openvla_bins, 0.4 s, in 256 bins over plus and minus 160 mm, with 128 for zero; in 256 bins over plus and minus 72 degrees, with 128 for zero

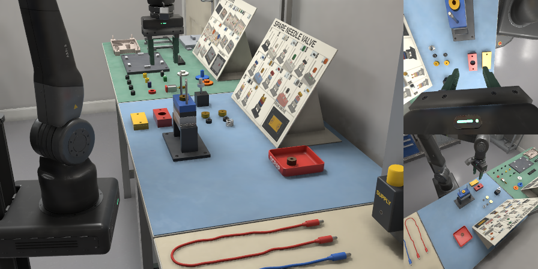R -107 -213 1422, 2 91 40, -97 11 -22, 56. Base. Camera 598, -1 -91 -41

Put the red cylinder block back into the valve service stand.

121 171 175 128 128 128 130 128 128 128
